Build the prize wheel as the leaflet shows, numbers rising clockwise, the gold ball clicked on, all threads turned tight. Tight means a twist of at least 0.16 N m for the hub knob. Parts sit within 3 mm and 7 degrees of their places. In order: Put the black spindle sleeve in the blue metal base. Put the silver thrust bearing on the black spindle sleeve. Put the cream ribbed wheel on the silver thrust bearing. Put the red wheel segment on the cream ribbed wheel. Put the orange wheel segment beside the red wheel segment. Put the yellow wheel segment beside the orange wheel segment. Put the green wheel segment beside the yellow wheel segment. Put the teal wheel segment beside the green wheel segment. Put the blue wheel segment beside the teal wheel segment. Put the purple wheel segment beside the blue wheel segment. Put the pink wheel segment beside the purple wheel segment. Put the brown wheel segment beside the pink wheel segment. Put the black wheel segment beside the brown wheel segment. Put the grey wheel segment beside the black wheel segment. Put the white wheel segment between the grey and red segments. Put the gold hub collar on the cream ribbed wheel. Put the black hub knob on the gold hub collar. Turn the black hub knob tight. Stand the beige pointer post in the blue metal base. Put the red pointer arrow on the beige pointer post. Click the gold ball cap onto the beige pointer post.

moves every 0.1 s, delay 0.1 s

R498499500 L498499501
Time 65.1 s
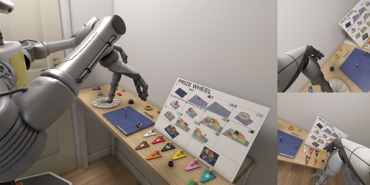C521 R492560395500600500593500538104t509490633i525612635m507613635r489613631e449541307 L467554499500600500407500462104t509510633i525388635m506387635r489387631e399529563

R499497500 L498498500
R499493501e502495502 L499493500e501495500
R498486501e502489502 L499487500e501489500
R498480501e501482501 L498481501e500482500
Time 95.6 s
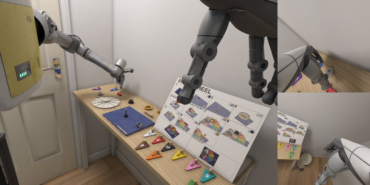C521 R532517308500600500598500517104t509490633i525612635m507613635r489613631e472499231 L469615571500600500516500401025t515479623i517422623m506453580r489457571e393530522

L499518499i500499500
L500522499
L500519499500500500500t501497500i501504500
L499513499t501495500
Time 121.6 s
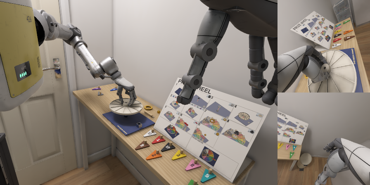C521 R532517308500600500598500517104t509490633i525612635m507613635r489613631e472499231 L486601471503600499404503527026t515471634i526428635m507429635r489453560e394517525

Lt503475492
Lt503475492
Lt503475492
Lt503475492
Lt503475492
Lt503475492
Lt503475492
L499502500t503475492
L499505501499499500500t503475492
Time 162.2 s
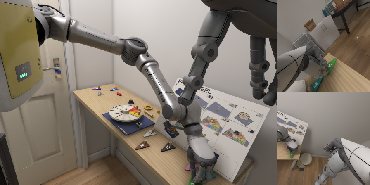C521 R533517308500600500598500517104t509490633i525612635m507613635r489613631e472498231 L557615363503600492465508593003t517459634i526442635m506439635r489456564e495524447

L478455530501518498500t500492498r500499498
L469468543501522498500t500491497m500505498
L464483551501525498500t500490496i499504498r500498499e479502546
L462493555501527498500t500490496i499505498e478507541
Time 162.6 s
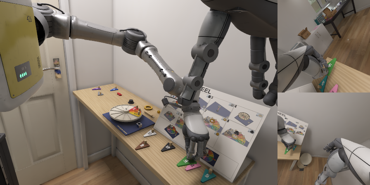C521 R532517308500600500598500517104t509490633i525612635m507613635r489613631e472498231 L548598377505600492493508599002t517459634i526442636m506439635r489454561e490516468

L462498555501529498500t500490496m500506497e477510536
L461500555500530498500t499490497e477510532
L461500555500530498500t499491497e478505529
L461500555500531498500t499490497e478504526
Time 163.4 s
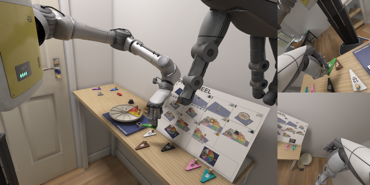C521 R533517308500600500598500517104t509490633i525612635m507613635r489613631e472498231 L521597420507599486566506575002t517459634i526442635m506439635r489453560e473517493

L462501556499524499500t499490497e475494522
L461503555499522499500t499490496e474495521
L466507547499517500500t499490496e477497517
L476512535500511500500t499490496
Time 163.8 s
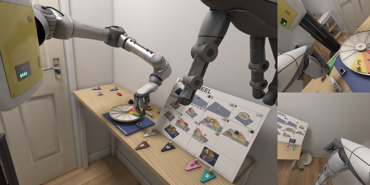C521 R533517308500600500598500517104t509490633i525612635m507613635r489613631e472498231 L507597443505598482588505548002t517458634i526442635m506439635r489453560e462515504

L486514520500506501500t498490497
L493514509501503501500t498490497
L498510502t498490497
L499506500t498490497
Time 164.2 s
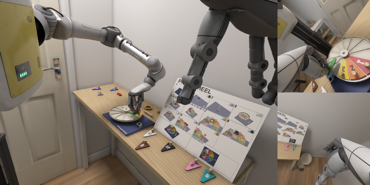C521 R533517308500600500598500517104t509490633i525612635m507613635r489613631e472498231 L501603453502598481592505538002t517459634i526442635m506439635r489453560e458516507

L499503500t498490497
L498501500t498490497
Lt498490496
Lt498490496
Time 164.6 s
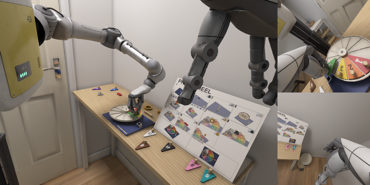C521 R533517308500600500598500517104t509490633i525612635m507613635r489613631e472498231 L501605453502598482592505538002t517459634i526442635m506439635r489453560e458517507

Lt498490496
Lt498490497
Lt498490497
Lt498490497
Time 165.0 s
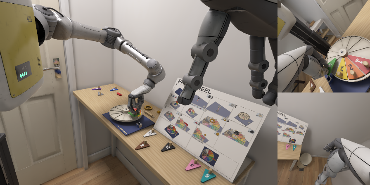C521 R533517308500600500598500517104t509490633i525612635m507613635r489613631e472498231 L501605453502598482592505538002t517458634i526442635m506439635r489453560e458517507

Lt498490497
Lt497490497
Lt497490497
L500500499t497490496
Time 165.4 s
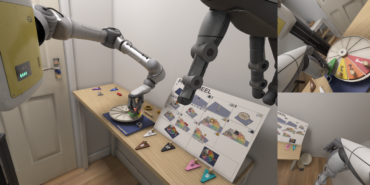C521 R533517308500600500598500517104t509490633i525612635m507613635r489613631e472498231 L501605453502598482592505538002t517459634i526442635m506439635r489453560e458517507

Lt497490496
Lt497490496
Lt497490497
Lt497490497
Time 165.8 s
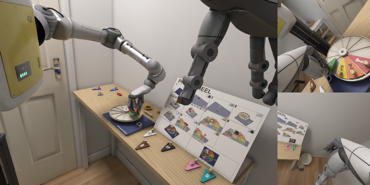C521 R533517308500600500598500517104t509490633i525612635m507613635r489613631e472498231 L501605453502598482592505538002t517459634i526442635m506439635r489453560e458517506

L499500501500501500500t497490497
L499504502500506500500t497490497
L499509502500510500500t497490496i499503498
L499510502501508500500t497490496
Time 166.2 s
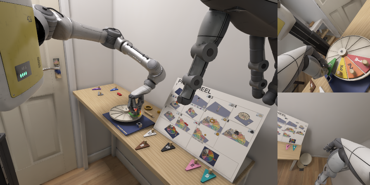C521 R532517308500600500598500517104t509490633i525612635m507613635r489613631e472498231 L501606453501598482594505533002t517459634i526442635m506439635r489453560e460519505

L498507502t497490497
L495503505t496491497
L492501507t496491497
L492500507501500501500t496491496
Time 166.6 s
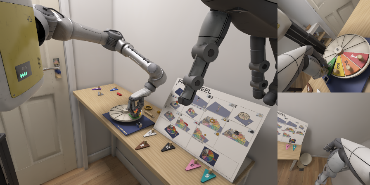C521 R533517308500600500598500517104t509490633i525612635m507613635r489613631e472498231 L501609455500598482596505528002t517458634i526442635m506439635r489453560e460520505

L495501504503500502500t496490496i499503499
L500503500507500506500t496490496
L503505496509500508500t497493498m500504498e524504482
L503504496507500506500t499497500i500501500m500501500
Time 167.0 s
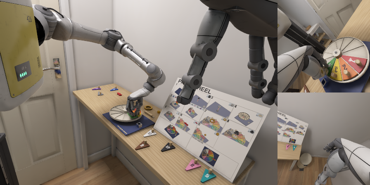C521 R532517308500600500598500517104t509490633i525612635m507613635r489613631e472498231 L499610456496599487596507529002t517459634i526442635m506439635r489453560e461520504

Lt500501500i500499500m500499500
hold
Li500499500m500499500
Lt500501500i500499500m500499500
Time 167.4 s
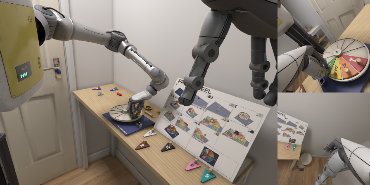C521 R533517308500600500598500517104t509490633i525612635m507613635r489613631e472498231 L500611456491599494595510529005t517460634i526441635m506438635r489453560e465520500

L499500500t500503500i500497500m500497500
Lt499505500i500495500m500496500
Lt500503500i500496500
Lt500502500i500496500r500502505
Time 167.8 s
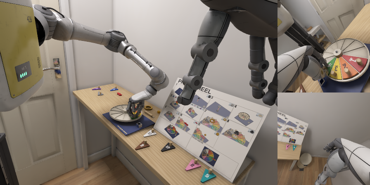C521 R533517308500600500598500517104t509490633i525612635m507613635r489613631e472498231 L500611456491599494595510529010t516463634i526438635m506435635r489453560e465521500

L498497500r500503507
L499493500t500501500r500503507
L500487499i500499500r500501505
L503481496500499500500r500500504
